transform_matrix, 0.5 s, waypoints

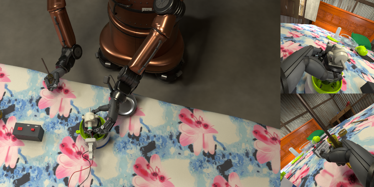R 655 -227 59, 87 50 1, 50 -87 1, 0, tips 29 46 96, 17 34 55, 5 33 55, -7 29 51. L 773 -6 138, 55 -76 -34, -81 -59 -1, 56, tips 12 -3 105, 17 -71 106, 4 -71 105, -11 -74 102. Camera 1172 264 1273, -44 -11 -89, -25 97 1
right matrix: -0.011 0.499 0.867 0.655 0.005 -0.867 0.499 -0.227 1.000 0.010 0.007 0.059; gripper: 0.000; thumb: 0.029 0.046 0.096; index: 0.017 0.034 0.055; middle: 0.005 0.033 0.055; ring: -0.007 0.029 0.051
left matrix: 0.197 -0.809 0.554 0.773 -0.283 -0.588 -0.758 -0.006 0.939 -0.008 -0.345 0.138; gripper: 0.056; thumb: 0.012 -0.003 0.105; index: 0.017 -0.071 0.106; middle: 0.004 -0.071 0.105; ring: -0.011 -0.074 0.102

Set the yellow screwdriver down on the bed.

right matrix: -0.009 0.499 0.866 0.654 -0.008 -0.867 0.499 -0.227 1.000 -0.003 0.012 0.052; thumb: 0.029 0.048 0.096; index: 0.018 0.036 0.050; middle: 0.006 0.035 0.049; ring: -0.008 0.033 0.048
left matrix: 0.200 -0.809 0.553 0.773 -0.280 -0.588 -0.759 -0.006 0.939 -0.003 -0.344 0.138; gripper: 0.041; thumb: 0.016 -0.036 0.099; index: 0.016 -0.051 0.103; middle: 0.004 -0.061 0.103; ring: -0.010 -0.070 0.102
